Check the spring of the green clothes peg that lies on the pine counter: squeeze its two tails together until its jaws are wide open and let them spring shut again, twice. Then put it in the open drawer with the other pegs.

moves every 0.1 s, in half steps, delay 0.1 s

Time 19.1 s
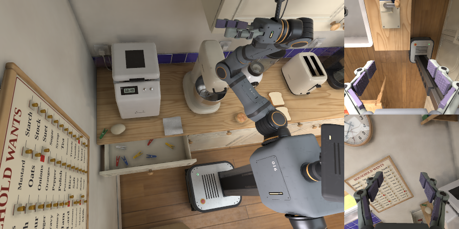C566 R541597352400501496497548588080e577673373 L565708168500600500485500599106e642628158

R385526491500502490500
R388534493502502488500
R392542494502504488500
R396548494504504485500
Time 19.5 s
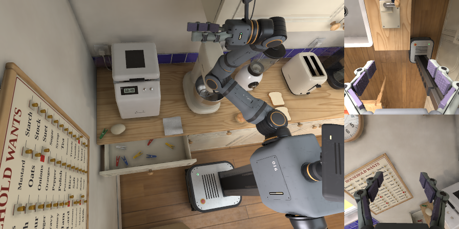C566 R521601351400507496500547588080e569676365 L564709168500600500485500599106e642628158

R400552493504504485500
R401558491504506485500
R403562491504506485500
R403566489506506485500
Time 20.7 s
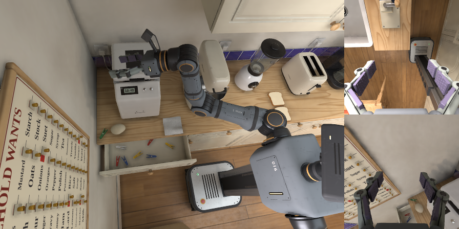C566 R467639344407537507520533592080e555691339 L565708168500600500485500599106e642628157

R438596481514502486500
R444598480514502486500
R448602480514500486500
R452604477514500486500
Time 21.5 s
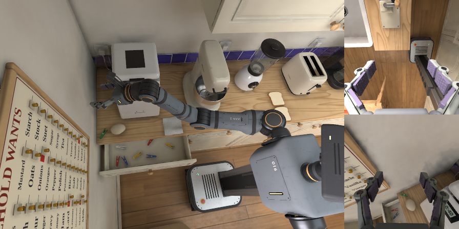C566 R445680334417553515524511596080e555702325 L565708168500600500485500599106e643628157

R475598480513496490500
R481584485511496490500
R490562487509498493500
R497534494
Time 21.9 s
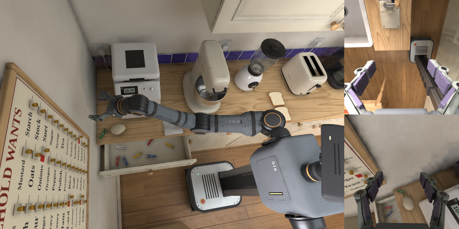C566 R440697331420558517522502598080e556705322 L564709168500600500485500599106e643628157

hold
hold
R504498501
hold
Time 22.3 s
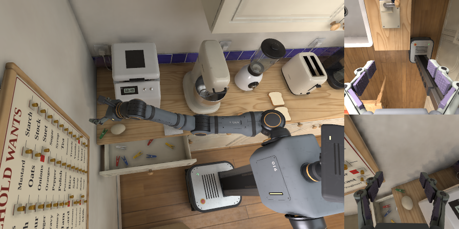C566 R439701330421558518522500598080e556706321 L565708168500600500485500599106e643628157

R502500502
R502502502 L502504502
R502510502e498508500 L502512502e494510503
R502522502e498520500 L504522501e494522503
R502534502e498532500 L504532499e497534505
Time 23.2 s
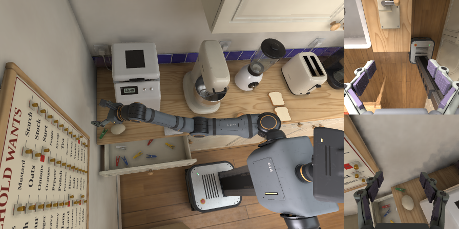C566 R439709330421558518522500598080e556715322 L565717168500600500485500599106e642637157

R502552502e500546500 L504550501e494548501
R504546501e498544500 L504546501e495544505
R504546501e498544500 L504546501e495544505
R504548501e498546500 L504548501e494544503
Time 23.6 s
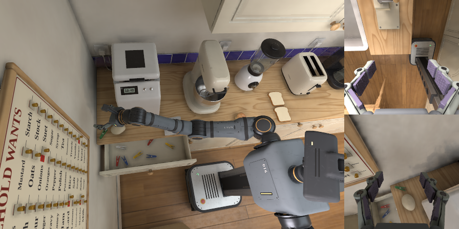C566 R439720330421558518522500598080e556724322 L565728168500600500485500599106e642647156

R502546502e498544500 L502546500e494544503
R502546502e498544500 L502546500e494544503
R502544502e498542498 L502544500e495544505
R502546502e498546498 L504548501e494544503
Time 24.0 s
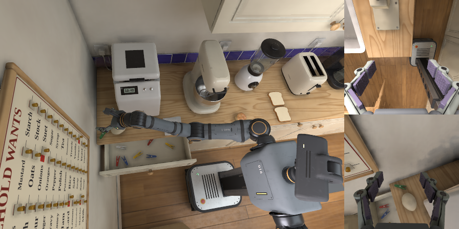C566 R439730330421558518522500598080e556736322 L564738168500600500485500599106e642658156

R502546502e498544498 L504546501e495544505
R504548499e498546498 L504548501e494546503
R504544499e498544498 L504544499e495544505
R504546499e498546500 L502546500e494544503
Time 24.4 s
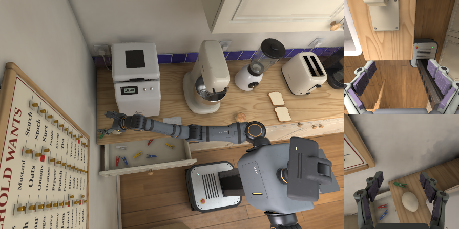C566 R439738330421558518522500598080e556743322 L565746168500600500485500599106e642665156

R502544502e498542500 L502544500e495542505
R502546502e498544500 L502546502e495544505
R502548502e498546500 L504548501e494546503
R502548502e498546500 L504548501e494546503
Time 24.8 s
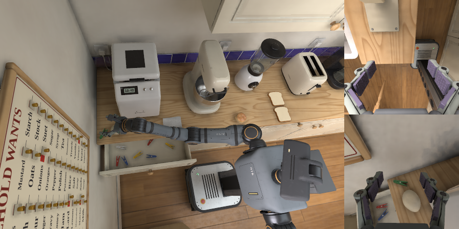C566 R439748330421558518522500598080e556754322 L565756168500600500485500599106e642676157

R502544502e498544500 L504544499e494544503
R502542502e498542500 L502544500e495542505
R504544501e498544500 L502546500e495544505
R504546501e500546500 L502548502e494546503
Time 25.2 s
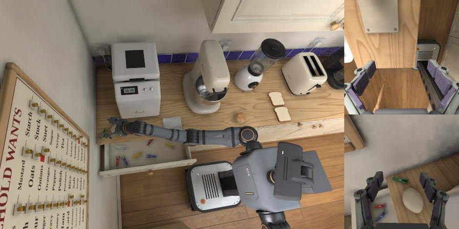C566 R439756330421558518522500598080e556760322 L565764168500600500485500599106e642682157

R502546502e500546500 L504546501e496546503
R502542500e498542498 L504542501e497542505
R502534500e496538499 L504534499e497538509
R502524500e496528499 L502524500e498528510
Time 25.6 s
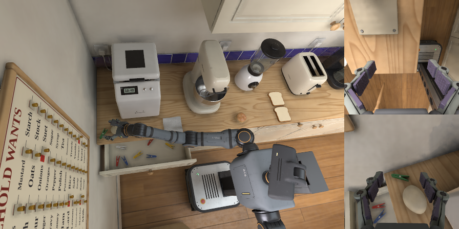C566 R439765330421558518522500598080e556769322 L565773168500600500485500599106e642691157

R502512502 L502512500
hold
hold
hold
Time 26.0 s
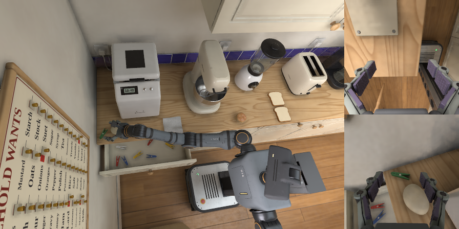C566 R439768330421558518522500598080e556773321 L565776168500600500485500599106e642695158

hold
R488522504500498498500 L502500502
R474542504
R464558506500496498500
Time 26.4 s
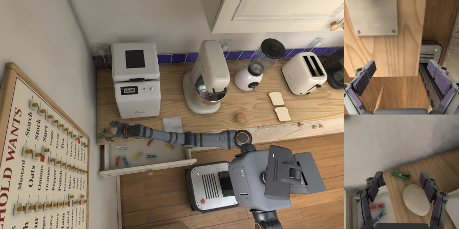C566 R438770330421559518522500598080e556773322 L565776168500600500485500599106e642695157

R462560506500496498500
R467556507
R473548506498498498500
R478536503
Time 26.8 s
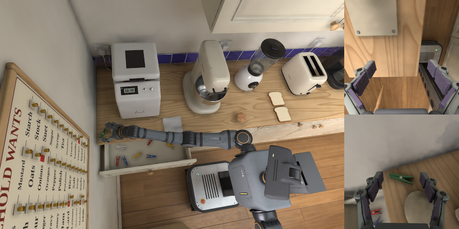C566 R430781331422560516520500598080e554768321 L564776168500600500485500599106e642695157

R486524502
R494514501500498500500
hold
hold
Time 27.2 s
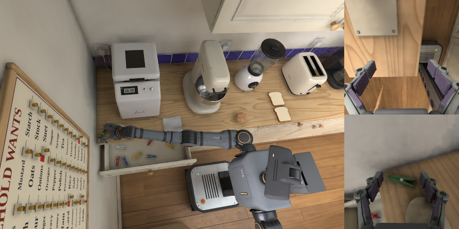C566 R427786332422561515519500598080e553761321 L565776168500600500485500599106e642695157

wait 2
R504502501
R502506502
R500510502500502500500
R498508502
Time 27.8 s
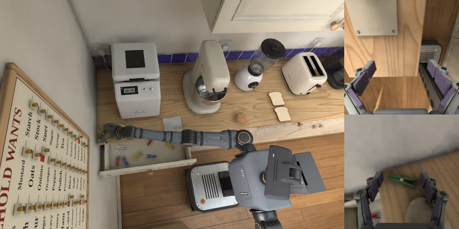C566 R427787332422561515519500598080e553760321 L565776168500600500485500599106e642695157

R498508502
R502506502
R504506501
hold
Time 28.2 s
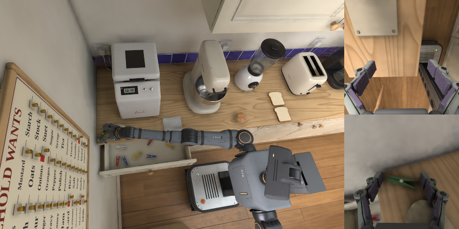C566 R426789332422561515519500598080e552754321 L565776168500600500485500599106e642695157

hold
hold
R506498501500500500489
Re502504500
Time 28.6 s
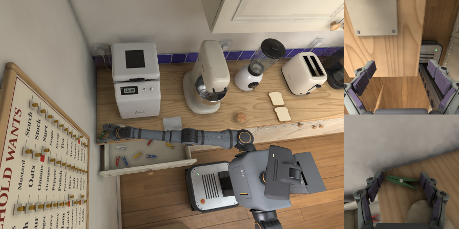C566 R426789332422561515519500598080e552753321 L565776168500600500485500599106e642695157

hold
hold
hold
hold
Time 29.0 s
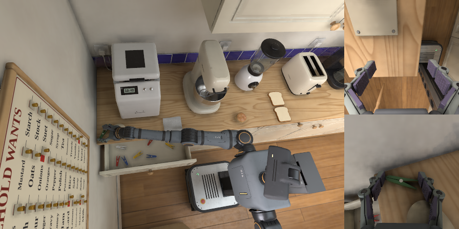C566 R426789332422561515519500598072e552754321 L565776168500600500485500599106e643696158

R508498501500500500496
R506492499e500504500 L504492499e494490503
R506480501e500488500 L504480499e494478503
R506462501e500466500 L502464502e494462503
R508448501e500454500 L504450501e495450505
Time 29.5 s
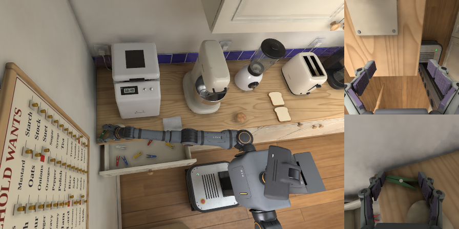C566 R426787332422561515519500598072e552752321 L565774168500600500485500599106e643693158

R508438501e500448500 L504440501e497442509
R506438501e500448500 L504440499e497442509
R506444501e500448500 L502444500e495446507
R506450501e500450500 L502450500e495448505
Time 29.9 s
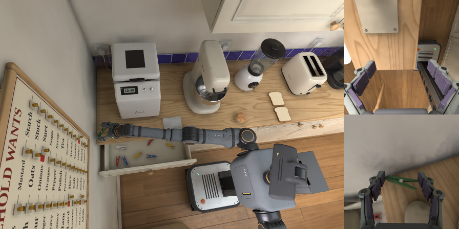C566 R426777332422561515519500598072e552743321 L565763168500600500485500599106e643683159

R506454499e500452500 L502454502e494450503
R506452499e500452500 L502454502e494452501
R506452499e500452500 L504454501e494450503
R506450501e500452500 L504452499e494450503
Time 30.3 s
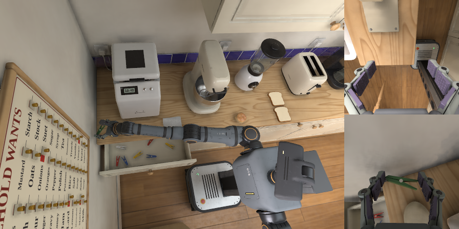C566 R426768332422561515519500598072e552734321 L565754168500600500485500599106e643675159

R506452501e500452500 L504454499e494452501
R506452501e500452500 L502454500e494450503
R506452501e500454500 L502454502e492450503
R506452501e500452500 L502452502e493450505
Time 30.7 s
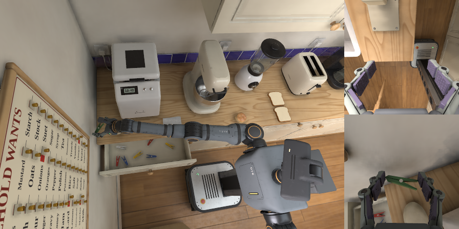C566 R426759332422561515519500598072e552725321 L565746168500600500485500599106e643666159

R508456501e500456500 L504456501e494454501
R508468501e500458500 L504468501e491460495
R508482501
hold
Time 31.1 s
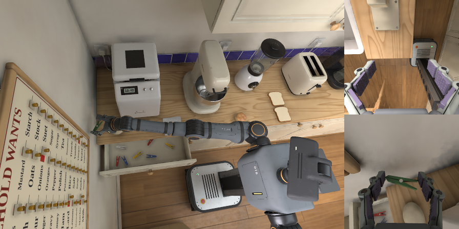C566 R426752332422561515519500598072e552718321 L565739168500600500485500599106e643659158

L502498500
hold
R506496501
hold
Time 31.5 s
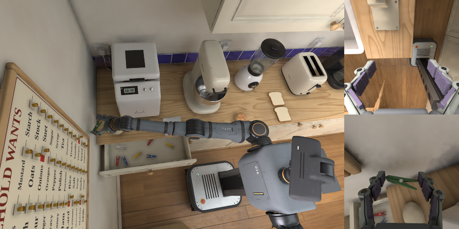C566 R426753332422561515519500598072e552718321 L565739168500600500485500599106e643659158

R508496501
R518500501500504500500
R533506503500510500500
R545514505500514502500
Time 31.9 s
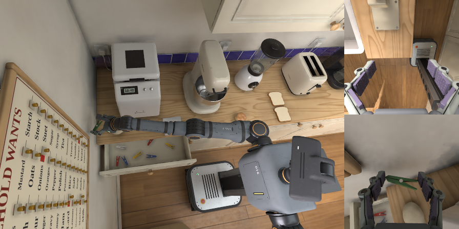C566 R427752332423561516521500598072e553727321 L565739168500600500485500599106e643659158

R558518507500518502500
R580526510500528500500
R603532512500536500500 L504498499
R615538512500542500500
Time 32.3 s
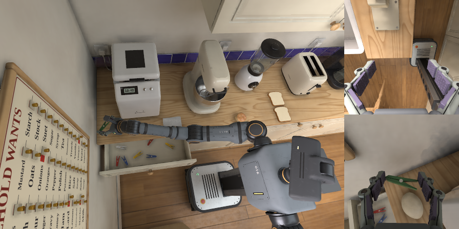C566 R438756333425561527534500594072e561748321 L565739168500600500485500599106e643659158

R614540515500544500500
R604542516500544498500
R594544518500544498500
R586546517502544498500
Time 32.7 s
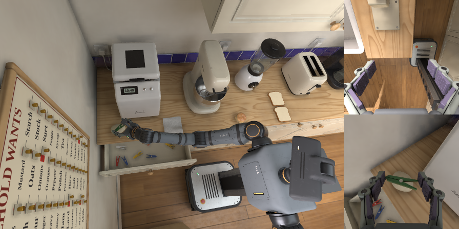C566 R458764336434560545557501582072e571763318 L565739168500600500485500599106e643659158

R581548516502544498500
R577546516500544498500
R575548517500544500500
R575550517500544500500
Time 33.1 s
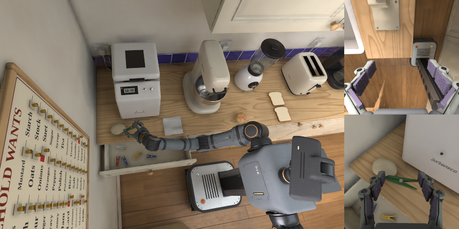C566 R473773339449561561577501564072e578769314 L565739168500600500485500599106e643659158

R569554516502540500500
R559556513500534498500
R542554510500524498500
R525544506500514498500
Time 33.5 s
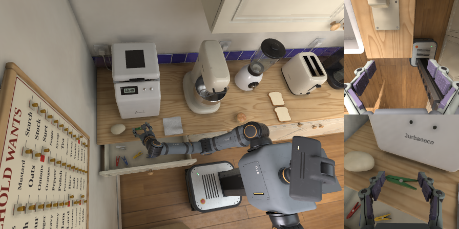C566 R484781341463560570589500546072e581772312 L565739168500600500485500599106e643659158

R513532504500506500500
R504518501
R502508502
hold
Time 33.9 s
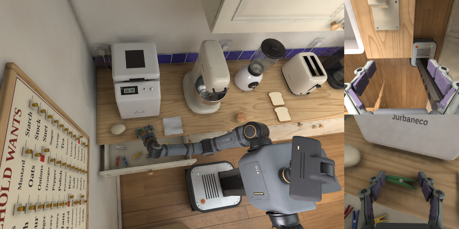C566 R487789341468561573591500541072e583773312 L565739168500600500485500599106e643659158

hold
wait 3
R498498502
hold
hold
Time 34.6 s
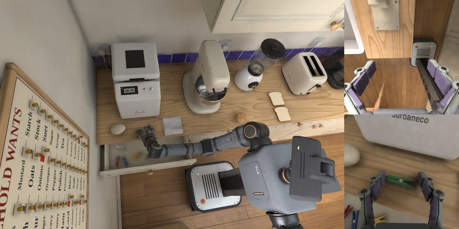C566 R486789341468561573591500541072e583773312 L565739168500600500485500599106e643659158

hold
R502498502500500500514
R502498502500500500508
hold
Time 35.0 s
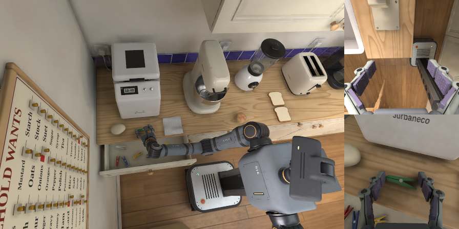C566 R486789341468561573591500541074e583773312 L565739168500600500485500599106e643659158

hold
R502496502
R502484502
R502470502500502500500
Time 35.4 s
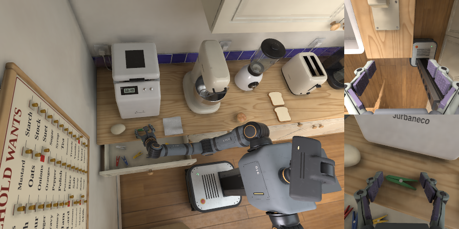C566 R486788341468561573591500541080e583773312 L565739168500600500485500599106e643659158

R504462501493512505500
R509466503483522511500
R509474503478528516500
R509484505476530518500
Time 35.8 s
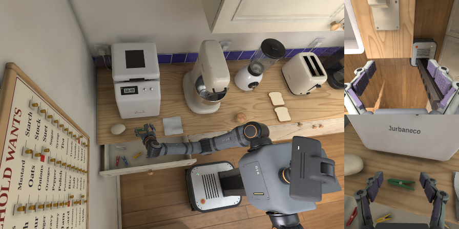C566 R487783342471564571594506532080e581771312 L565739168500600500485500599106e643659158

R509490503476530518500
R510494502474532518500
R510496502474530518500
R509498505474530518500
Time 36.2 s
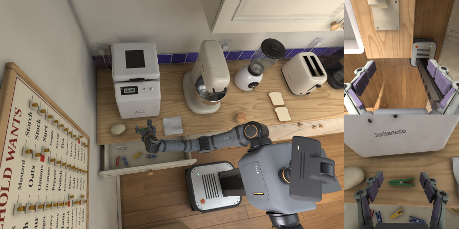C566 R488781342478573565597523508080e577769315 L565739168500600500485500599106e643659158

R509498503474530518500
R509498503472530518500
R510498502472530518500
R509498503472528518500
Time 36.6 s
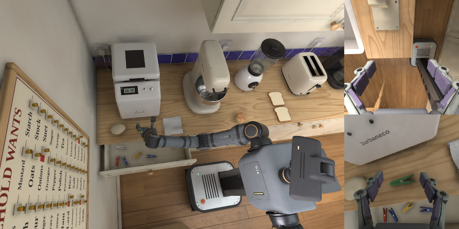C566 R490781342480580556593534485080e575767319 L565739168500600500485500599106e643659158

R509498503472528516500
R509500503472528516500
R508498501472528514500
R510498502474528514500
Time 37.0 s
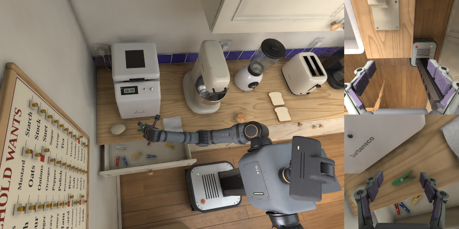C566 R491781342480586547585539465080e575767323 L565739168500600500485500599106e643659158

R510498500474528514500
R509498503474528512500
R509498503472528513500
R509498503471526511500
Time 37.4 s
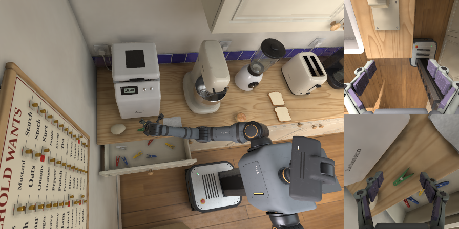C566 R492781342480592533572537441080e576766331 L565739168500600500485500599106e643659158

R508498501473526510500
R508496501473528508500
R508496501473528506500
R509496503473528506500
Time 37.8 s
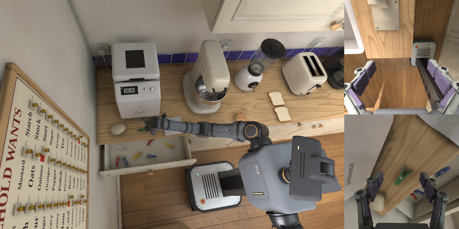C566 R494781342479596521558529424080e577765338 L565739168500600500485500599106e643659158

R509496503474528504500
R509496503474528504500
R510496500476528504500
R510496500476530502500
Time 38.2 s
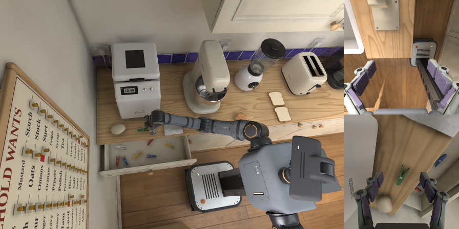C566 R495780343479597510544518412080e578763343 L565739168500600500485500599106e643659158

R510494500476530502500
R509494503478530499500
R509496503480526501500
R506496501484520500500
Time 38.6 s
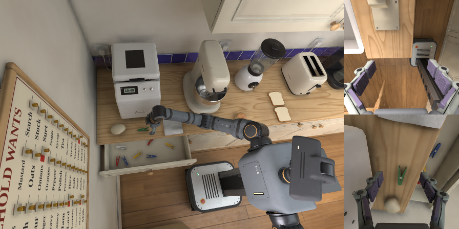C566 R496780343480598499523504403080e580761349 L565739168500600500485500599106e643659158

R504496499490512500500
hold
R502498500
hold
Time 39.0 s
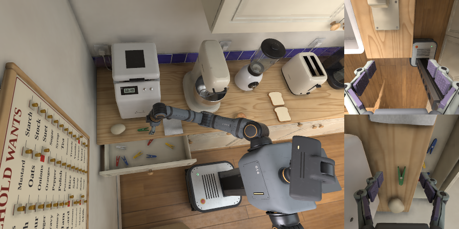C566 R496780343480598496518500402080e580761351 L565739168500600500485500599106e643659158

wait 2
R502498502500500500460
R502502500500500500460
R500506500502500498460
R500510498502502498460
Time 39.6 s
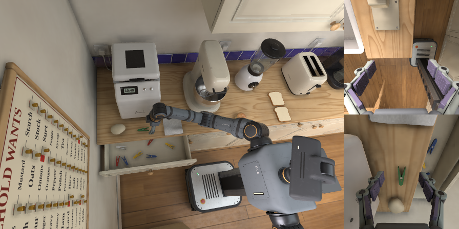C566 R496780343480598496518500402065e580761350 L565739168500600500485500599106e643659158

R498510498502502498471
R498510500
R500510500500500498500
R500510500500500498500
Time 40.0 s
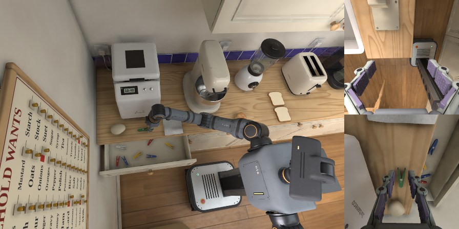C566 R496782343482598497517500401030e579761349 L565739168500600500485500599106e643659158

R500510500501500496500
R498510500
R500510500502502498500
R500510500
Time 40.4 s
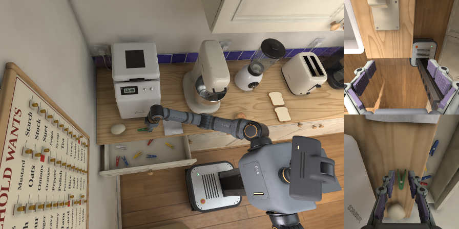C566 R495784343484599497517500402030e578762347 L565739168500600500485500599106e643659158

R500510500
R500510500
R500510500
R500508500
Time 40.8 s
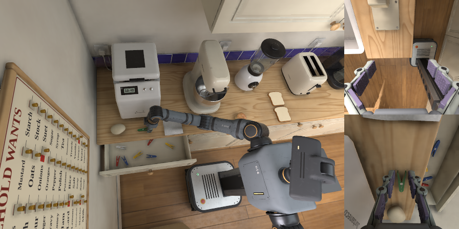C566 R495787343484599498516500401030e579762347 L565739168500600500485500599106e643659158

R500508500
R502506500
R502506500
R502506500
